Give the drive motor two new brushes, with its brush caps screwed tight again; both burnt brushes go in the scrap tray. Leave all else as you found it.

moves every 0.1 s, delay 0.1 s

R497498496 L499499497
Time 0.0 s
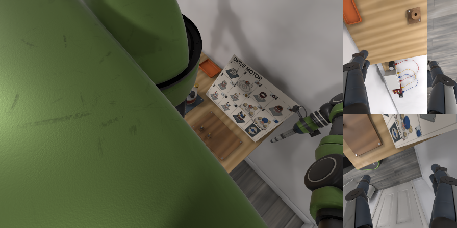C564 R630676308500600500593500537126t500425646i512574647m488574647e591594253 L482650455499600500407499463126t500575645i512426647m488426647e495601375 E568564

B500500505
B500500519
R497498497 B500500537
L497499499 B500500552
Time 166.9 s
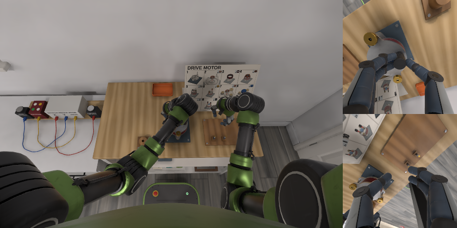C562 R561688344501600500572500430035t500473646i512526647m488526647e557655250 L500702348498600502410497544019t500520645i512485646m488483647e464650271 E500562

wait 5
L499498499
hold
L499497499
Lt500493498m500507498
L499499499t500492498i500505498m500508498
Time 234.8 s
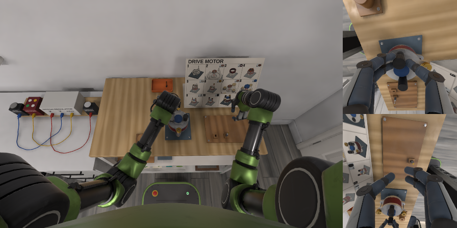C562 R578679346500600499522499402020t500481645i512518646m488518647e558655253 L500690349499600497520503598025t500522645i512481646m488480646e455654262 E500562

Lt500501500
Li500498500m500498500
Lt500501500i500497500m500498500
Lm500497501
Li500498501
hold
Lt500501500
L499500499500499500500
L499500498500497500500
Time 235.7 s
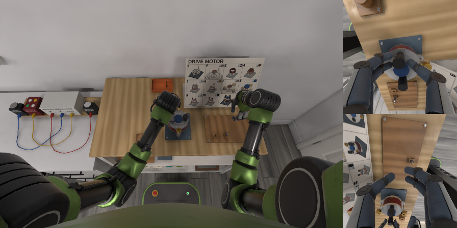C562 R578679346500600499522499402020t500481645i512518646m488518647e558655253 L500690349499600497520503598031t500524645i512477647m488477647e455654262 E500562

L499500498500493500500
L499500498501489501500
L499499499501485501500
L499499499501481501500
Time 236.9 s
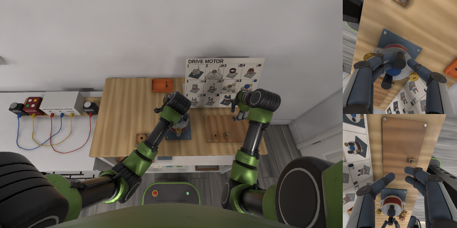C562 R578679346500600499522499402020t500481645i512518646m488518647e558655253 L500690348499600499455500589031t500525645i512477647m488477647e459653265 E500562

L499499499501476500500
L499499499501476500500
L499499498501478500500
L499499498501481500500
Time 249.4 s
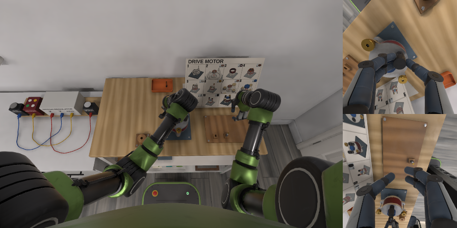C562 R578679346500600499522499402020t500481645i512518646m488518647e558655253 L500690348498600501430498571018t500519645i512484647m488484646e461652267 E500562

L499499499500549500500
L499500499500551499500
L499499499501546499500
L499499499501532499500
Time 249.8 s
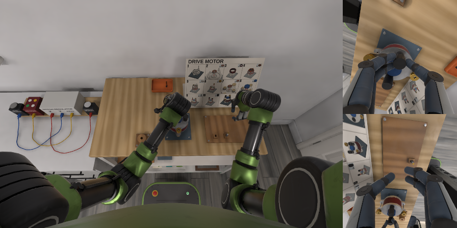C562 R578679346500600499522499402020t500481645i512518646m488518647e558655253 L500690348499600500471499596018t500519645i512484647m488484646e457653263 E500562

hold
hold
hold
hold
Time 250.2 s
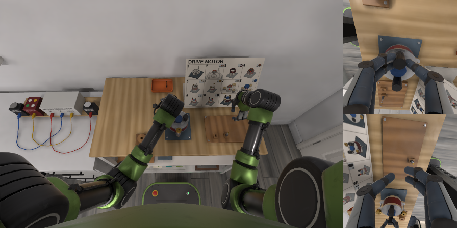C562 R578679346500600499522499402020t500481645i512518646m488518647e558655253 L500690348500600501498499600018t500519645i512484646m488484646e455654260 E500562

Lt500492497i500506498m500505498
Lt500496499i500503499m500502499
Lt500501500i500499500m500499500
Lt500502500i500498500m500498500
Lt500503500i500497500m500497500
Lt500503500i500497500m500497500
hold
Lt500501500i500497500m500497500
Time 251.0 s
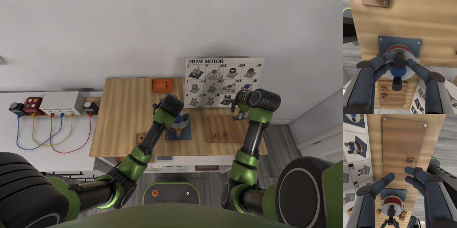C562 R578679346500600499522499402020t500481645i512518646m488518647e558655253 L500690348500600501498499600025t500523645i512480647m488480646e455654260 E500562

hold
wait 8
L499500499500497500500
L500500499500487500500
L500500499500477500500
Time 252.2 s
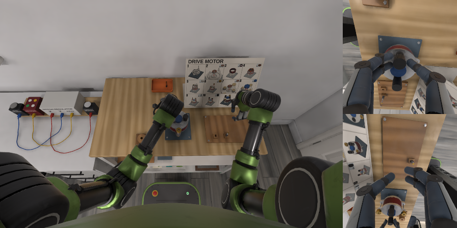C562 R578679346500600499522499402020t500481645i512518646m488518647e558655253 L500690348500600501498499600029t500523645i512478647m488478646e455654260 E500562

L500499499500470500500
L499499499500467500500
L499499499500466500500
L500499499500467500500
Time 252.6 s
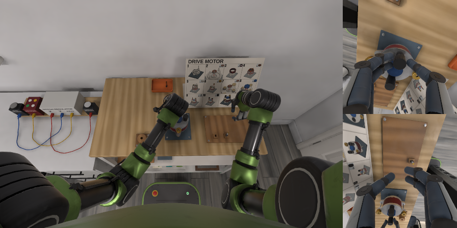C562 R578679346500600499522499402020t500481645i512518646m488518647e558655253 L500690348500600501464499593029t500523645i512478647m488478646e458653264 E500562

L500499499500467501500
L500499499500467501500
L499499499500470501500
L499499499500479500500
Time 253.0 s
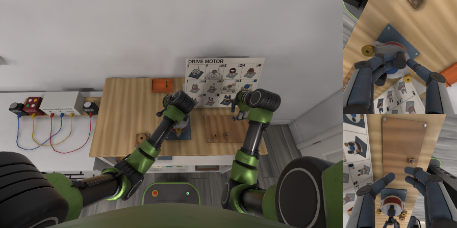C562 R578679346500600499522499402020t500481645i512518646m488518647e558655253 L500690348499600501432499573029t500523645i512478647m488478646e462651268 E500562

hold
hold
hold
hold
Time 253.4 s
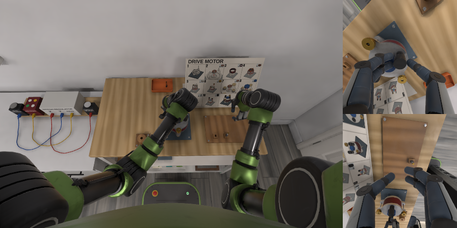C562 R578679346500600499522499402020t500481645i512518646m488518647e558655253 L500690348499600501422499563029t500523645i512478647m488478646e463651270 E500562

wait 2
Lt500496500i500505500m500505500
hold
Lt500496500i500505500
Lt500501500i500505500m500505500
Li500505500m500505500
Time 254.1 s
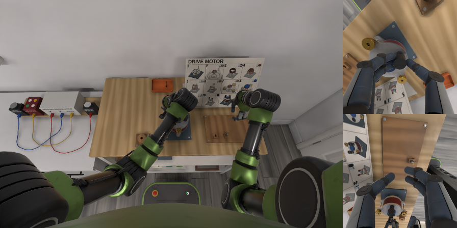C562 R578679346500600499522499402020t500481645i512518646m488518647e558655253 L500690348499600500422499563022t500521646i512482647m488482647e463651270 E500562

Li500501500m500502500
Lt500495499i500503499m500502499
Lt500492498i500505498m500504498
Lt500489497i500507497m500506497
hold
Lm500506498
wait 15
L499499499500505500500
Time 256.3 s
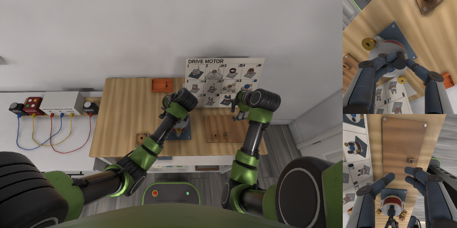C562 R578679346500600499522499402020t500481645i512518646m488518647e558655253 L500690348499600500422499563019t500520645i512484647m488484646e463651270 E500562

L499499499500519500500
L499500499500534500500
L499499499500545500500
L499500499501549500500
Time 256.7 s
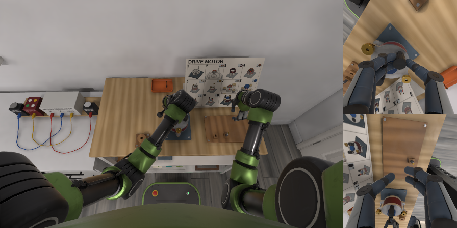C562 R578679346500600499522499402020t500481645i512518646m488518647e558655253 L500690348499600500445499584018t500520645i512484646m488484646e460652266 E500562

L499500499501550500500
L499499499501545499500
L499499499501531499500
hold
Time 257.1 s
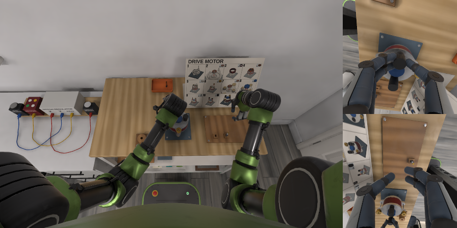C562 R578679346500600499522499402020t500481645i512518646m488518647e558655253 L500690348499600501493499600018t500520645i512484646m488484646e455654261 E500562

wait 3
Lt500492497i500506498m500505498
Lt500497499i500503499m500502499
Lt500501500i500499500m500499500
Lt500502500i500498500m500498500
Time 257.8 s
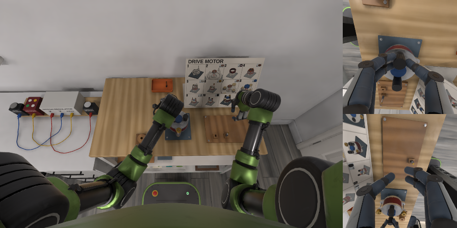C562 R578679346500600499522499402020t500481645i512518646m488518647e558655253 L500690348500600501498499600021t500521645i512483647m488483646e455654260 E500562

Lt500503500i500497500m500497500
Lt500503500i500497500m500497500
hold
Lt500500501i500497500m500497500
Lt500499500
Lt500499500i500498500
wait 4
Lt500501500
hold
hold
L499500499500497500500
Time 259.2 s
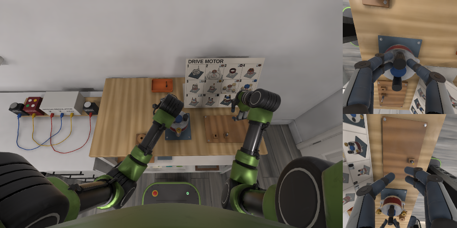C562 R578679346500600499522499402020t500481645i512518646m488518647e558655253 L500690348500600501498499600028t500524645i512478647m488478646e455654260 E500562

L500500499500487500500
L500499499500477500500
L500499499500470500500
L500499499500468500500
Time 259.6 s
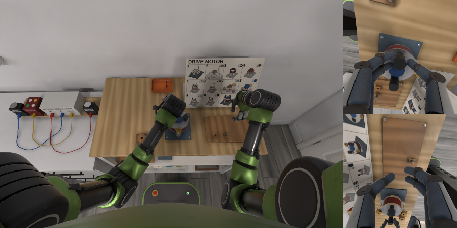C562 R578679346500600499522499402020t500481645i512518646m488518647e558655253 L500690348500600501482499598028t500524645i512478647m488478646e456654261 E500562

L500500499500467500500
L500499499500467500500
L499499499500466501500
L499499499500466501500
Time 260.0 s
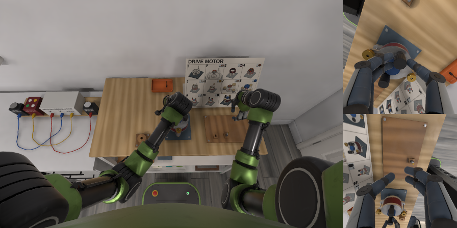C562 R578679346500600499522499402020t500481645i512518646m488518647e558655253 L500691348500600501443499582028t500524645i512478647m488478646e460652266 E500562

L499499499500470501500
L499499499500480500500
L499499499500490500500
hold
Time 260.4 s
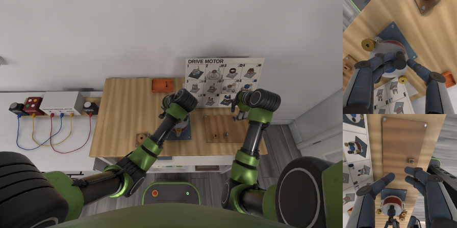C562 R578679346500600499522499402020t500481645i512518646m488518647e558655253 L500690348499600501423498564028t500524645i512478647m488478646e463651269 E500562

hold
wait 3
Lt500495500i500505500m500504500
hold
Lt500495500i500505500m500504500
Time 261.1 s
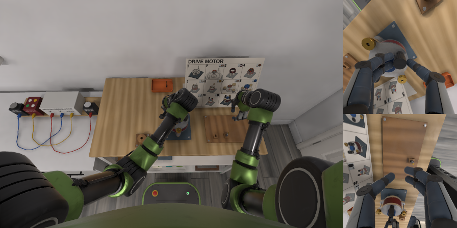C562 R578679346500600499522499402020t500481645i512518646m488518647e558655253 L500690348499600501422499563025t500522646i512480647m488480646e463651270 E500562

Lt500501500i500505500m500505500
Lt500501500i500502500
Li500500499m500505500
L499500499t500495499i500503499m500501500
Lt500492497i500505498m500503498
Lt500492498
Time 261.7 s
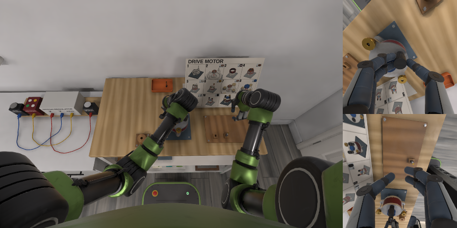C562 R578679346500600499522499402020t500481645i512518646m488518647e558655253 L500690348499600501422498563021t500521646i512483647m488484647e463651270 E500562

hold
hold
hold
Li500505499
Lt500493498m500504499
hold
hold
Li500506498
hold
hold
Lt500492497
Lm500505498
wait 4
Li500507498
hold
hold
L500499499500504500500t500491497
L500499499500519500500
L500499499500534500500
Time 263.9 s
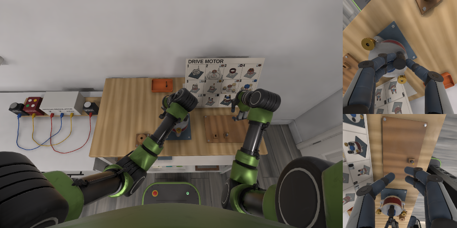C562 R578679346500600499522499402020t500481645i512518646m488518647e558655253 L500690348499600501424499565019t500519645i512484647m488484646e462651269 E500562

L499499499500545500500
L499500499501549500500
L499500499501550500500
L499499499501546499500
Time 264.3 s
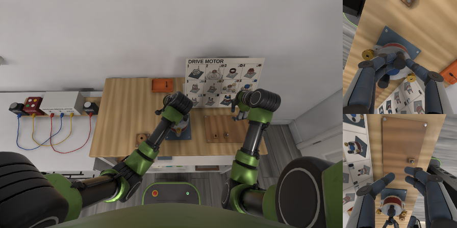C562 R578679346500600499522499402020t500481645i512518646m488518647e558655253 L500691348499600501464499593018t500519645i512484647m488484646e457653263 E500562

L499499499501532499500
hold
hold
hold
